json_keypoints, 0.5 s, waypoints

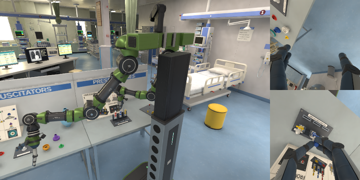R 497 -33 924, -4 11 -99, -37 92 11, 2, tips 0 -10 145, 12 8 146, -12 10 146. L 320 820 987, 18 44 -88, -89 -30 -34, 126, tips 0 75 145, 12 -73 147, -12 -73 147. Base. Camera -603 794 1717, 67 -63 -39, -68 -73 2
{"right": {"points": [501.9, -46.3, 1043.1, 501.4, -43.3, 922.6, 493.3, -23.2, 925.1], "thumb": [0.0, -10.3, 145.1], "index": [11.5, 7.5, 146.3], "middle": [-11.5, 9.5, 146.4]}, "left": {"points": [297.8, 767.0, 1092.0, 254.6, 798.4, 962.0, 385.2, 841.6, 1011.1], "thumb": [0.0, 75.2, 145.4], "index": [11.5, -73.0, 146.6], "middle": [-11.5, -73.0, 146.6]}, "base": [0.0, 0.0, 0.000]}

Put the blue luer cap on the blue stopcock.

{"right": {"points": [501.5, -47.0, 1030.8, 501.0, -41.7, 910.5, 493.5, -23.3, 913.0], "thumb": [0.0, -8.7, 144.8], "index": [11.5, 8.5, 146.2], "middle": [-11.5, 8.1, 146.0]}, "left": {"points": [297.7, 767.0, 1091.9, 254.4, 798.4, 961.9, 385.1, 841.6, 1011.0], "index": [11.5, -73.1, 146.5], "middle": [-11.5, -73.1, 146.5]}}
